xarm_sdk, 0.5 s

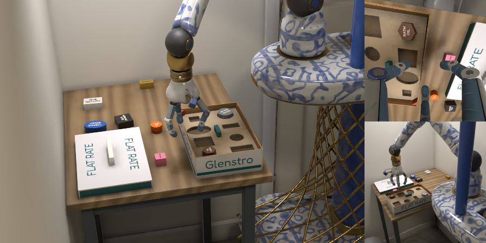R 485 238 104, -1 1 -100, 93 -38 -1, 70, tips 0 -44 147, 37 21 146, -37 21 146. Base. Camera 715 1692 959, -13 -86 -50, -98 18 -5
arm.set_servo_cartesian([485.0, 237.8, 104.4, -179.2, -0.2, 67.8])
arm.set_gripper_position(420)
arm.move_thumb(0.0, -44.0, 146.8)
arm.move_index(36.9, 21.4, 146.4)
arm.move_middle(-37.0, 21.1, 146.4)
base.move(0.0, 0.0, 0.0)

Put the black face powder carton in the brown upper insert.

arm.set_servo_cartesian([573.4, 107.6, 87.0, -180.0, -0.3, 87.8])
arm.set_gripper_position(475)
arm.move_thumb(0.0, -48.0, 146.7)
arm.move_index(41.3, 24.2, 146.2)
arm.move_middle(-41.4, 23.5, 146.3)
